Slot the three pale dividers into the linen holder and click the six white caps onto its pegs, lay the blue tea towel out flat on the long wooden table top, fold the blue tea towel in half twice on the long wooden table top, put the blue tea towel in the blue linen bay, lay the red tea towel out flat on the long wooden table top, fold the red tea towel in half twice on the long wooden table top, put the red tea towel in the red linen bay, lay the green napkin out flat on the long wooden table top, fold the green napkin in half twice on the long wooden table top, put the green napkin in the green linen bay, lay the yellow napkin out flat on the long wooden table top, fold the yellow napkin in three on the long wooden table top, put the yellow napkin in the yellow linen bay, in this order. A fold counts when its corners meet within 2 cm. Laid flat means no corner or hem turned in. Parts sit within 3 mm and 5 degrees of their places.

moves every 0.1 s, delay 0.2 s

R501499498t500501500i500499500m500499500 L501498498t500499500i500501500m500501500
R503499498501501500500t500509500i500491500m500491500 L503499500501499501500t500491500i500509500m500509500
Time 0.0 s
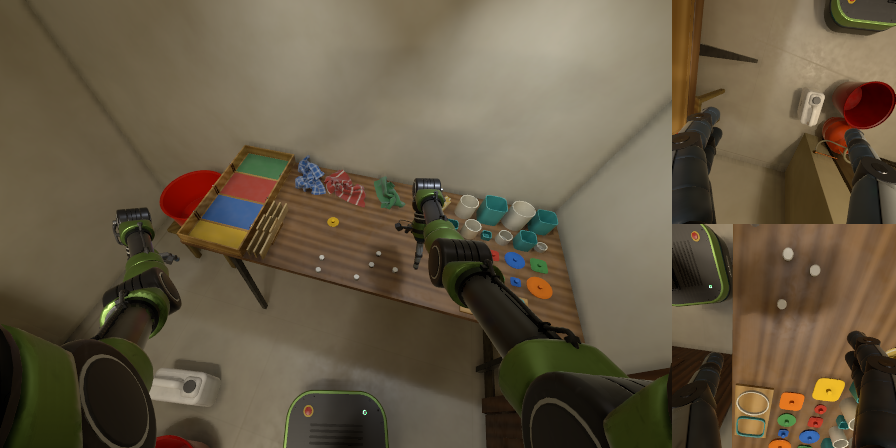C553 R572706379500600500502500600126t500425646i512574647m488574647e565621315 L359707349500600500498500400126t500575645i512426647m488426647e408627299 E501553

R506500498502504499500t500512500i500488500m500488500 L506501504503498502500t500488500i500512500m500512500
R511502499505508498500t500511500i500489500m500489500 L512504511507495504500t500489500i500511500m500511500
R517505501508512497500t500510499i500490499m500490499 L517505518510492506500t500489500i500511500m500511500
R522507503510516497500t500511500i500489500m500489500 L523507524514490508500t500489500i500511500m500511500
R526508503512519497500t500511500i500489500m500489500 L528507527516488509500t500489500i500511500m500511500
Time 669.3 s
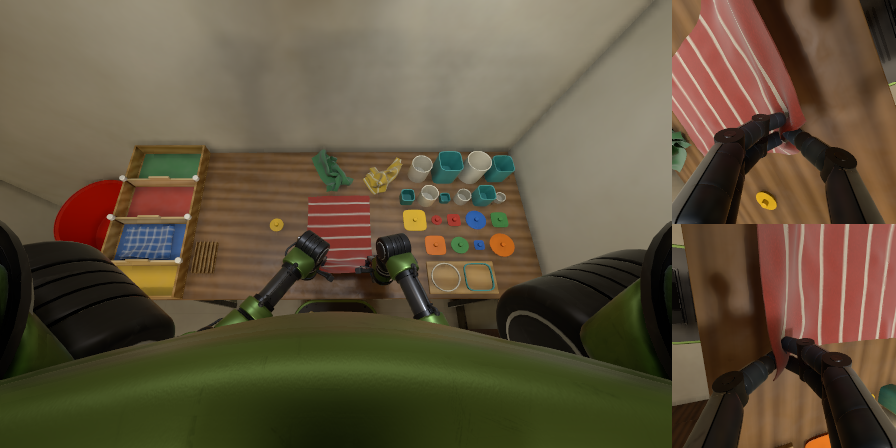C568 R534738305483594528493470595000t500495646i512505648m488506648e566653228 L488739308517595528446533422000t500507647i512494648m488493648e437655241 E500569

hold
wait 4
R499500500
hold
hold
hold
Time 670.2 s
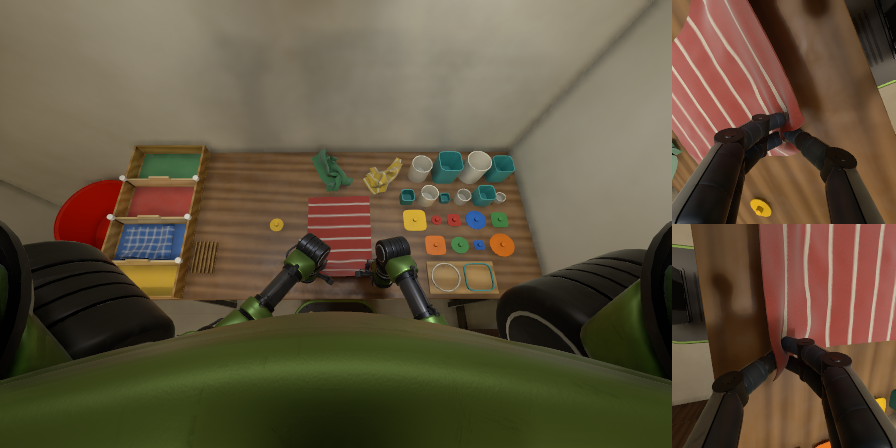C568 R534740303483595527493472596000t500495646i512505648m488506648e566653228 L488741306517595525445531422000t500507647i512494648m488493648e437655241 E500569

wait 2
R500501498 L500501498500501500500
R500503496499500499500 L499503496499502501500
R500506492498501499500 L499506492498503502500
R500509489497502498500 L499508489496504503500
R499512486497502498500 L499511487495504504500
R499513484497502497500 L500512486494505504500
R499514483496502497500 L500513487494505504500
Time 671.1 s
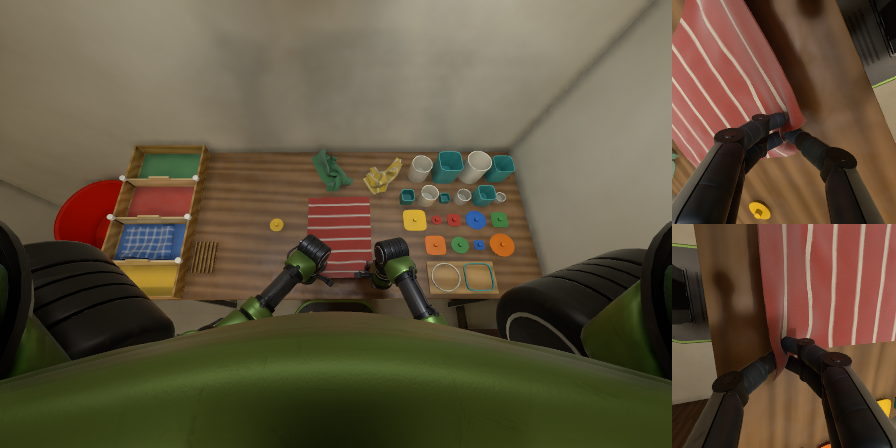C568 R534741301484595525493473596000t500495646i512505648m488506648e567653228 L487742304516596523443528423000t500507647i512494648m488493648e437655242 E500569

R500514483496502497500 L500513487494505505500
R500514485496502497500 L499514488494505505500
R500514487496502497500 L498514488494504505500
R499512490 L498512490494503504500
R499509492498501498500 L498509493
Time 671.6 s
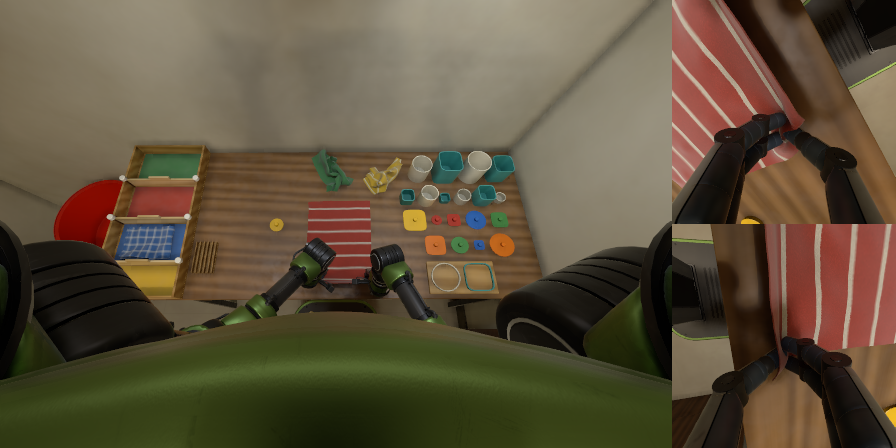C568 R533747295489597521495478598000t500495646i512505648m488506648e568653228 L487747299512598515436519425000t500507647i512494648m488493648e439656245 E500569

L499506495497502502500
hold
R500501498
L500500499500500500500
hold
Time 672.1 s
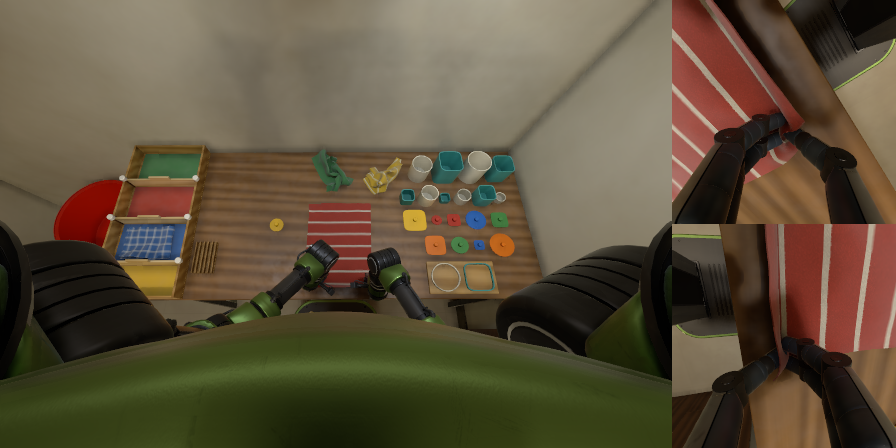C568 R533750292492598519496481598000t500495646i512505648m488506648e569653230 L486751297508599509433512427000t500507647i512493648m488493648e441656247 E500569

hold
R500500497 L497500498t500492496i500507496
R500499496t500501498i500499498m500499498 L495500495t500501498i500499498m500499499
R500499493t500489499i500510499m500510499 L492500491t500516500i500485500m500485500
R500499491t500482499i500515499m500516499 L490499488t500521499i500481499m500477499
R500499489t500481500i500519499m500518500 L489497487t500524500i500476500
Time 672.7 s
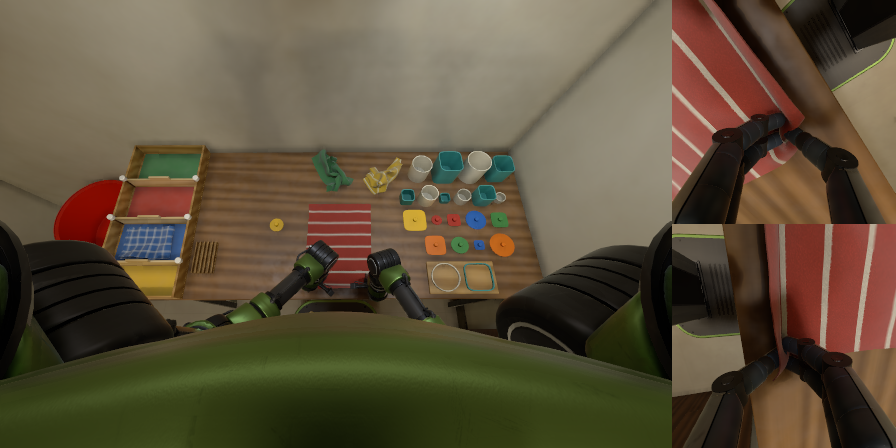C568 R533750291492598518496481598000t500494646i512506648m488506647e569653229 L486751296508599509433512427000t500508646i512492647m488493647e441656247 E500569

R500499488t500488500i500513499m500512500 L490495487i500484499m500484499
R500499488t500495500i500507500 L492492490
R500498489i500502500m500502500 L495490492500499500500
R500495491 L497489495501496499500m500498500
R500491492 L499489495503492498500
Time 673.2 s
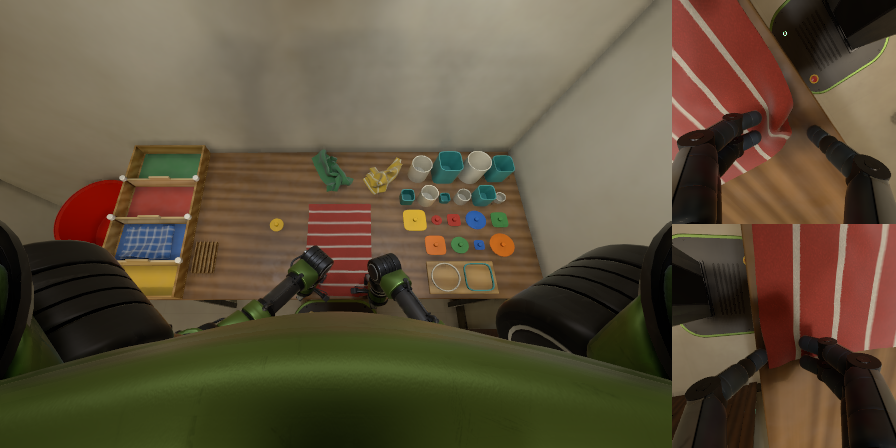C568 R533750287492598518496481598032t500475645i512524646m488524646e571652227 L482750292508599509433512426048t500534646i512468647m488468646e437655243 E500569

R499488492503501501500 L500489495505487497500
R498485492506502501500 L502489494506483496500
R497485492508502502500 L502490493506481495500
R498486493508502502500 L503490493507480495500
R498491495506501502500 L502492494506483496500
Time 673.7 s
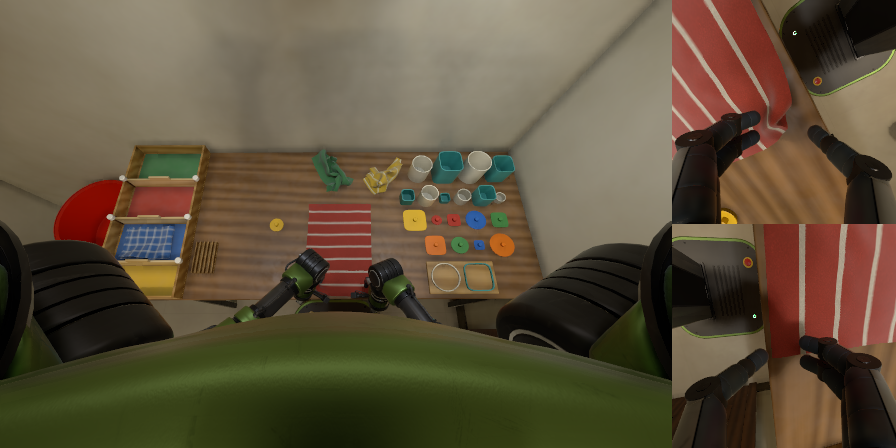C568 R533746284491597522497478597032t500475645i512524646m488524646e575650223 L482745290509598515445518419050t500534646i512467646m488467646e433654238 E500569

R499495497 L502494495505486497500
L501496497
L500498498501495498500
L500499499
hold
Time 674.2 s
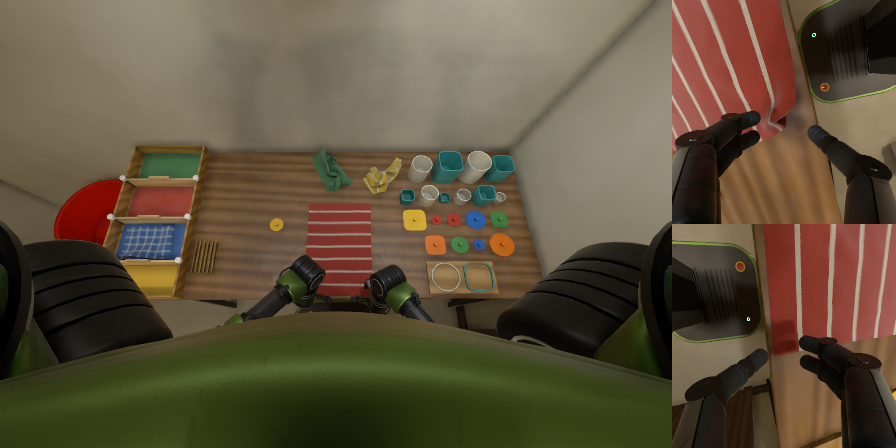C568 R532743283490595528499472596032t500475645i512524646m488524646e580648220 L483743288510597524462526411050t500534646i512467646m488467646e427652234 E500569

hold
hold
hold
L500500501
hold
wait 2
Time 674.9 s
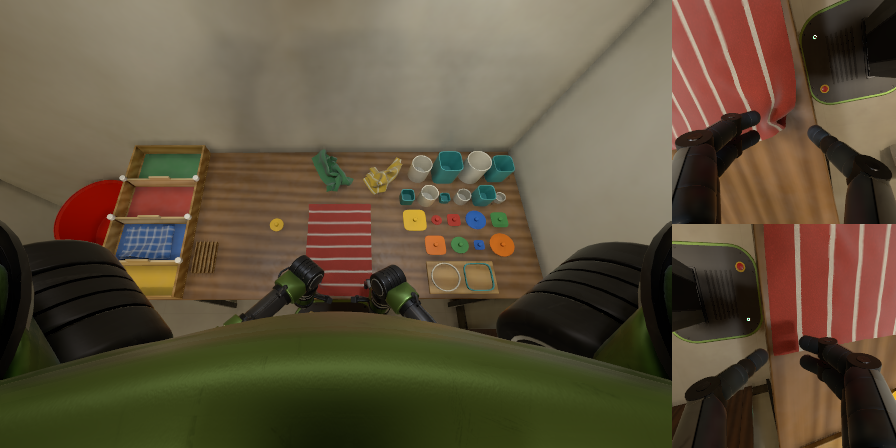C568 R532743283490595528499472596032t500475645i512524646m488524646e580648220 L483743288511597524464526410050t500534646i512467646m488467646e427652234 E500569

hold
L500500500
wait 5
L500501503501500501500
L501502508
L501503514502500502500
L502504519502500502500
L502505523502500502500
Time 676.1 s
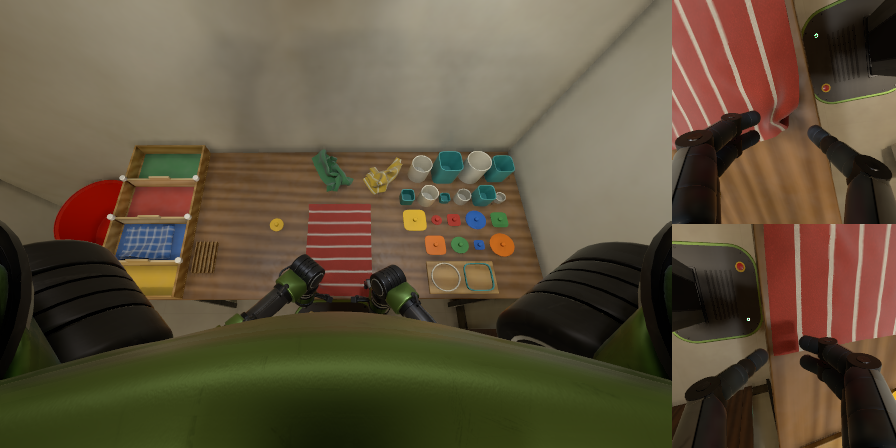C568 R532743283490595528499472596032t500475645i512524646m488524646e580648220 L483743290510596524464526411050t500534646i512467646m488467646e428652234 E500569

L502505523502500502500
L502506519
L501508513
L501509507501500501500
L500510502
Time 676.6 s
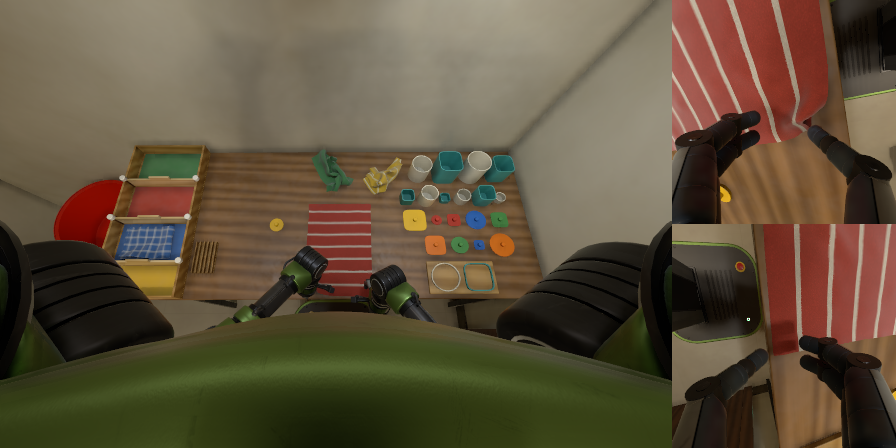C568 R532743283490595528499472596032t500475645i512524646m488524646e580648220 L484745298508596527463527411050t500534646i512467646m488467646e433654238 E500569

L500510500
L499511499
L498509499
L497507498
L495504496
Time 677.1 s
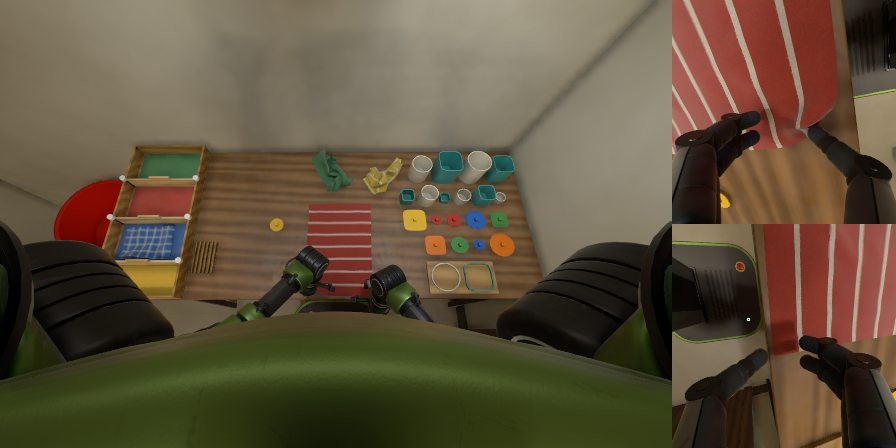C568 R532743283490595528499472596032t500475645i512524646m488524646e580648220 L484749299507596527463528411050t500534646i512467646m488467646e435655240 E500569

L493502495
L492500494
L492500494t500501500
L492500494
L493500494
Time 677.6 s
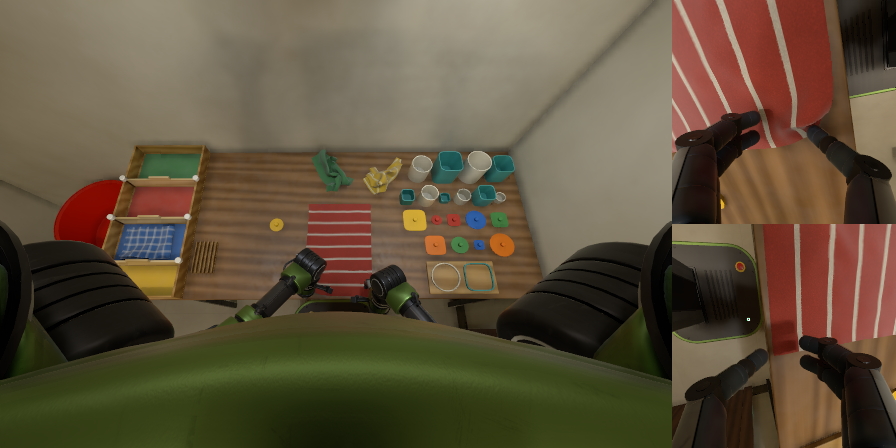C568 R532743283490595528499472596032t500475645i512524646m488524646e580648220 L482750297507596527463528411049t500533646i512467646m488467646e434654239 E500569

L493500494t500502500
L493500494
L493500495
hold
L497500498
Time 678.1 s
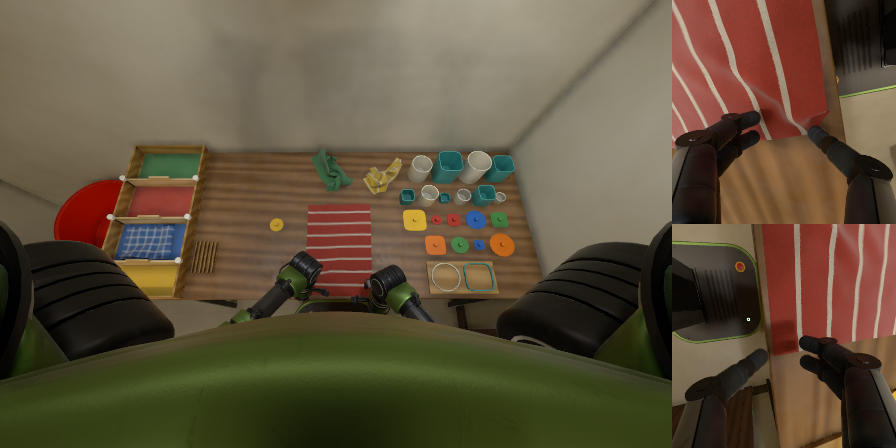C568 R532743283490595528499472596032t500475645i512524646m488524646e580648220 L479750295507596527463528411050t500534645i512467646m488467646e433654236 E500569

L498500499
hold
hold
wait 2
L499500500
L497500500
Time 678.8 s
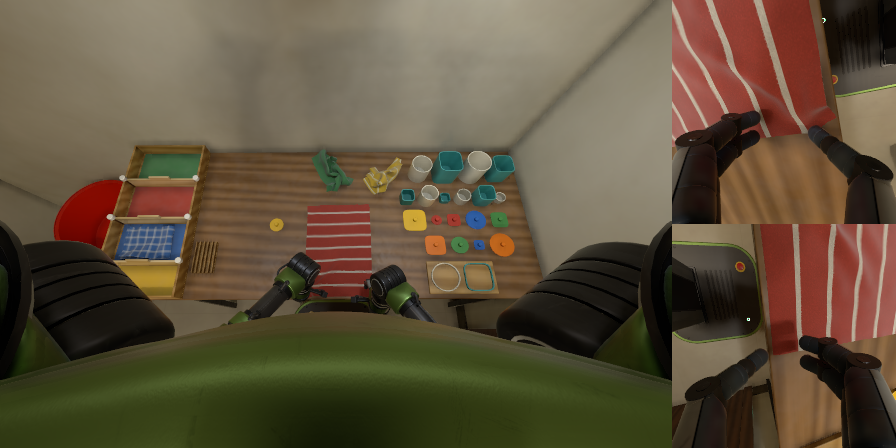C568 R532743283490595528499472596032t500475645i512524646m488524646e580648220 L478750295507596527463528411050t500534645i512467646m488467646e432653235 E500569

L495500501
L493500502
L493499502
L495496501
L497493500501499500500
L499491498501498499500t500499500
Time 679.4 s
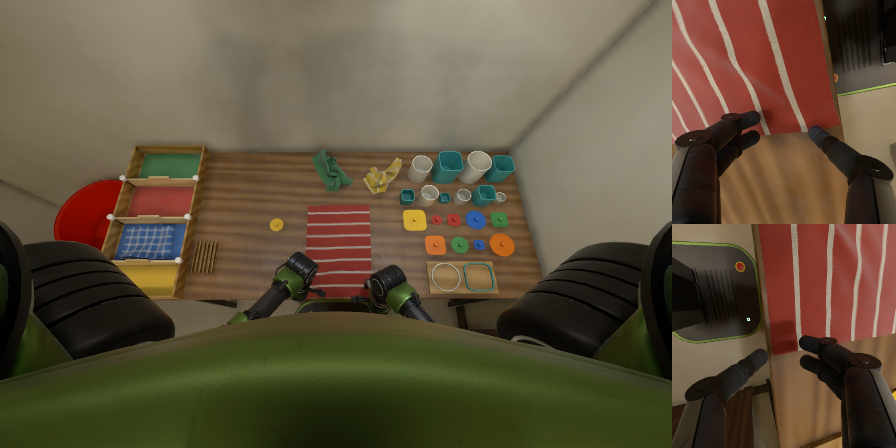C568 R532743283490595528499472596032t500475645i512524646m488524646e580648220 L476750295507596527463528411050t500535645i512467646m488467646e432653234 E500569

L503491494502494497500t500499500
L506492489503490495500
L508493484505487493500
L509494480506485492500
L508494482505486493500
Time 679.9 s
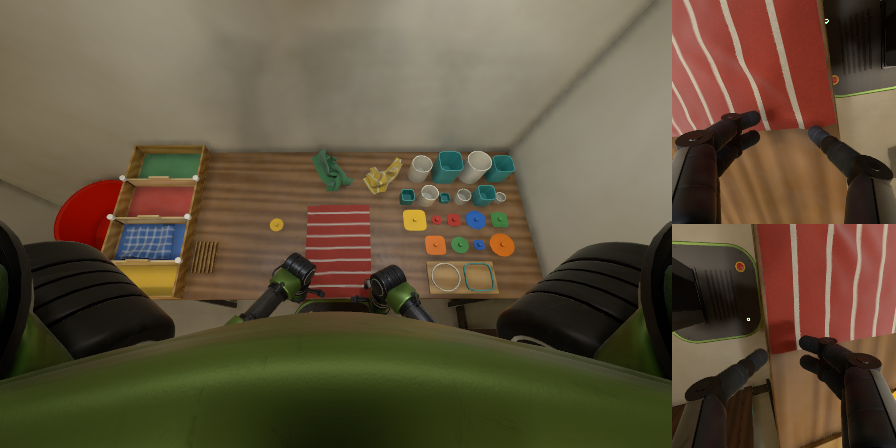C568 R532743283490595528499472596032t500475645i512524646m488524646e580648220 L476747294508595529468530410050t500534646i512467646m488467646e430652231 E500569

L506496485504488494500
L504497490
hold
hold
hold
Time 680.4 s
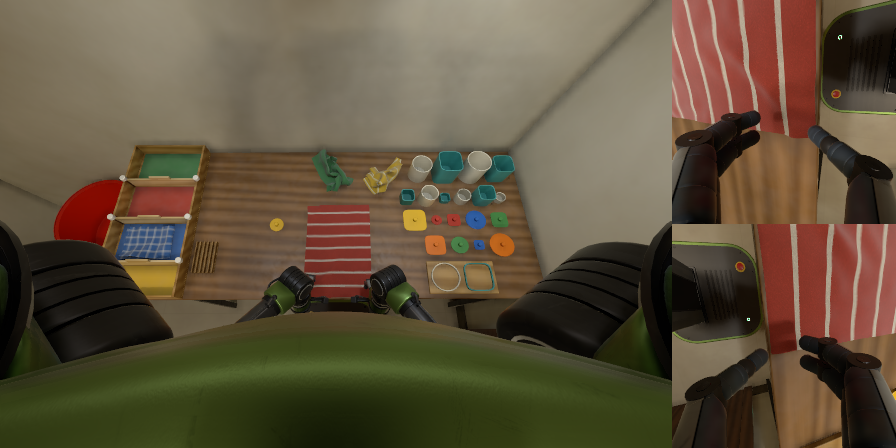C568 R532743283490595528499472596032t500475645i512524646m488524646e580648220 L479745288510592537486538408050t500534646i512467646m488467646e422649228 E500569

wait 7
R500499500
L501499500
Re503506497 Le498506498
Re504511496 Le496511496
Re505515494 L500500500e495516494
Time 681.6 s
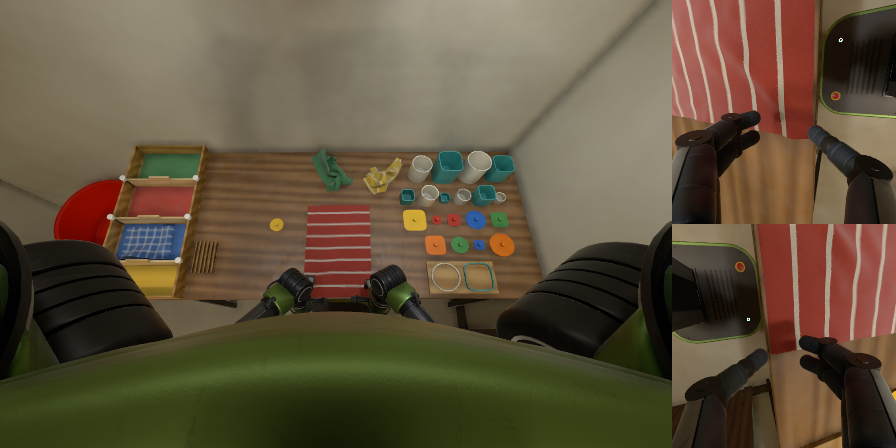C568 R532743283490595528499472596032t500475645i512524646m488524646e580648220 L479745287510592537488538408050t500534646i512467646m488467646e421649228 E500569

Re505516494 Le495516494
R500500500e504514495 Le496514495
hold
hold
hold
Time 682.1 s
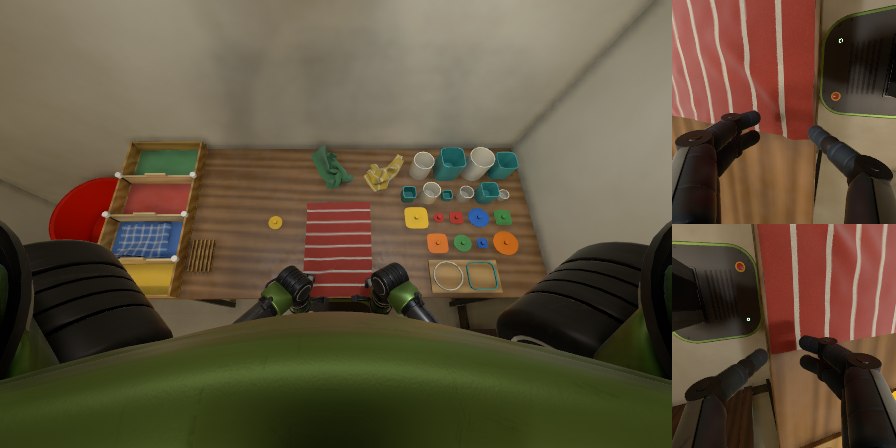C569 R529735277490595528498472596032t500475645i512524646m488524646e578644212 L476737281510592537488538408050t500534646i512467646m488467646e417646219 E500569

hold
R498504499502500500500t500498500i500502500m500502500 L500503498501498499500t500502500i500498500m500498500
R497508499505501500500t500490500i500510500m500511500 L500507496502497499500t500503500i500497500m500497500
R495514497508502500500t500489500i500512500m500512500 L500511492504495498500
R494518497511502501500t500491500 L501515490505493497500
R493521497512502501500 L501517488506492496500
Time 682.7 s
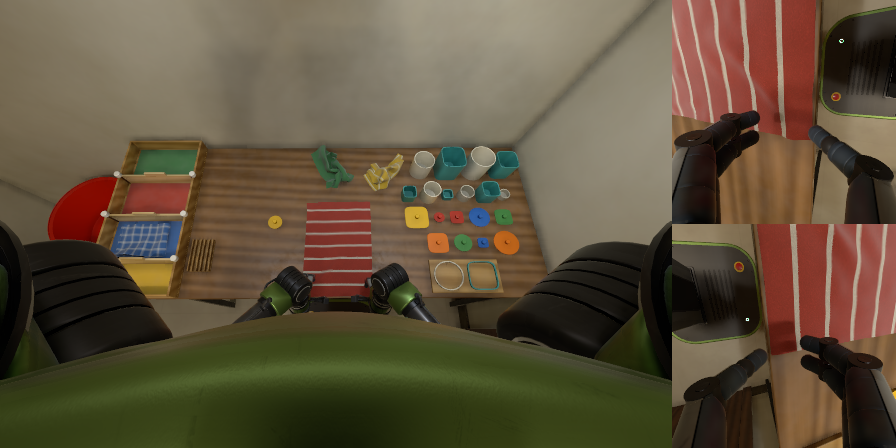C569 R529734277490595530498470595037t500472645i512527647m488527647e580644212 L476736280510592538490539408052t500536645i512466646m488466646e416645219 E500569

R493522497513502502500 L501519488506492496500
R494520497511502501500 L500517491505494496500
R496517497508502501500 L500516494503495497500
R498514498 L500513497
R500512498 L500512498
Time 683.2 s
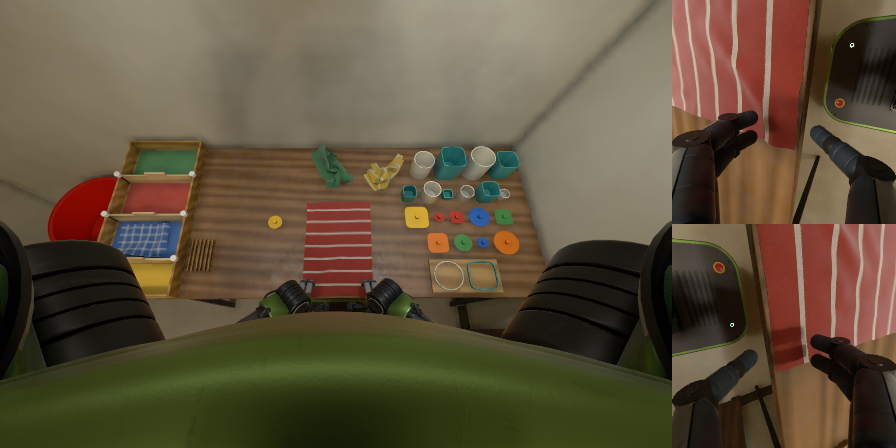C569 R526742276490589544501456590055t500463645i512536646m488536646e588643218 L477742276510589545500546411055t500537645i512465646m488464646e410644222 E500569

R500509499 L500509499
R500507499 L500507499
L500504500
hold
R500501500
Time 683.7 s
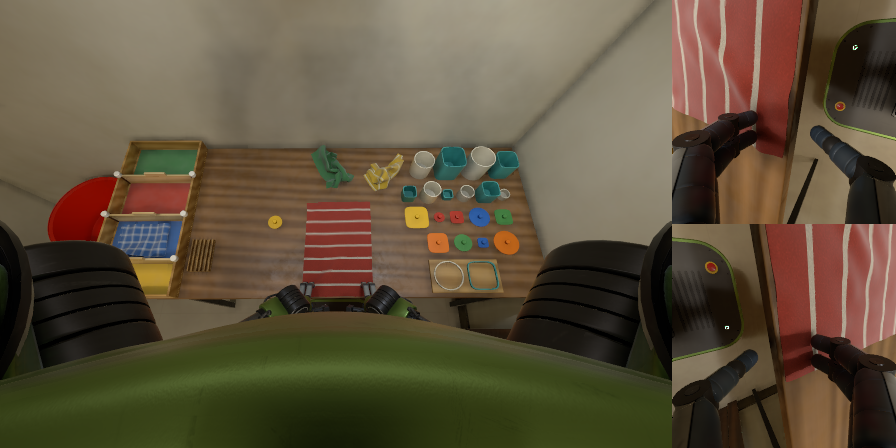C569 R526746275491587548503453588055t500463645i512536646m488536646e590643221 L477747276510588547503547412055t500537645i512465646m488464646e410644224 E500569

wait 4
R500501501 Lm500500501
Rm500499500
hold
hold
R500501498 L500500498
R500501497 L500500497
R500501494m500499501 L500500494
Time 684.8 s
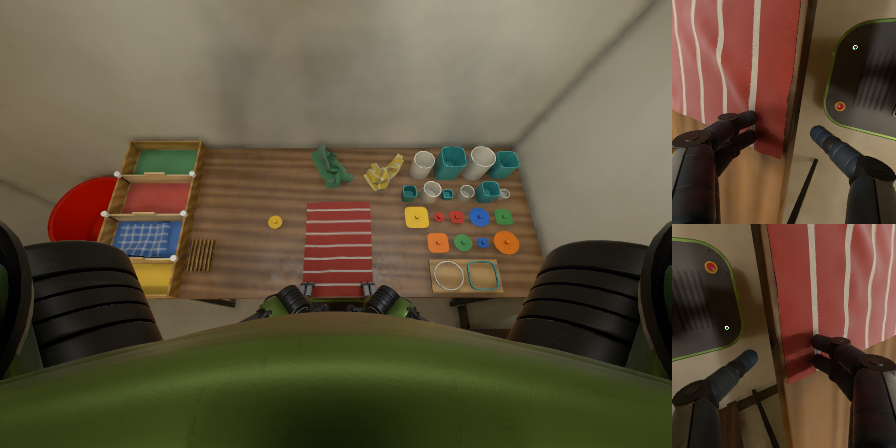C569 R526747276491587548503452588056t500463645i512536646m488536646e590644221 L477747276510588547503547412056t500537645i512465646m488464647e410644224 E500569

R500500492 L500500493
R500500490m500497500 L500500491m500501499
R500500489m500496500 L500501490
R500500489m500495499 L500501490
R500500490 L500500490
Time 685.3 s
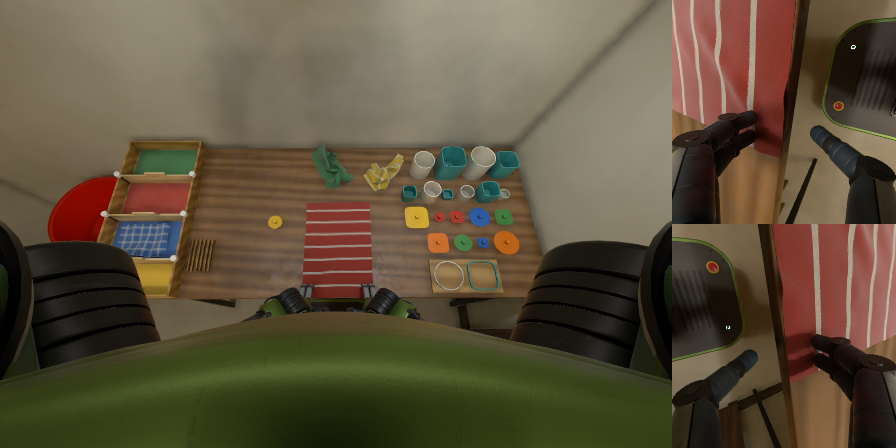C569 R526747273491587548503452588057t500463645i512536646m488538647e592643223 L477747274510588547503547412056t500537645i512465646m488463647e408644225 E500569

R500500491 L500500492
R500500493m500496500 L500500494
R500500495m500496500 L500500496
hold
hold
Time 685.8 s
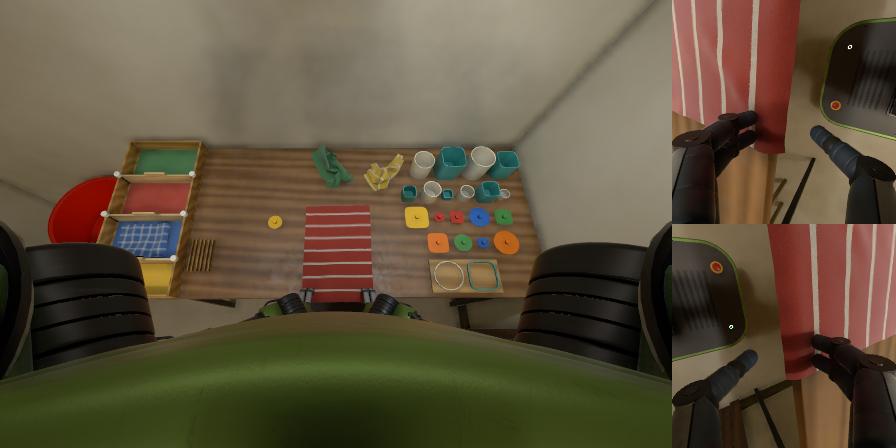C569 R526747270491587548503452588056t500463645i512536646m488537647e596642227 L476748270510588547503547412056t500537645i512465646m488464646e405643229 E500569

R500501499m500496500
hold
hold
R500500501501500500500 L499499501501500500500
R500499503502500500500 L499498502502500500500m500502500
R501498506 L498498504503500500500
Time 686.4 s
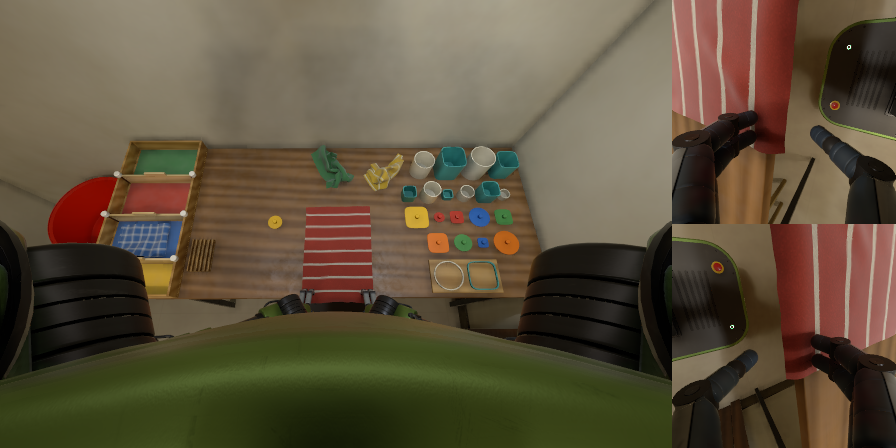C569 R526747269491587548503452588056t500463645i512536646m488537647e596642228 L476748270510588547503547412056t500537645i512465646m488464646e404643229 E500569

R501498509502500500500 L499498507503500500500m500500501
R500498512502500500500 L499498510m500499500
R500499515m500500499 L499499514
R500499516m500502500 L500499516
R501499517m500503500 L500500516
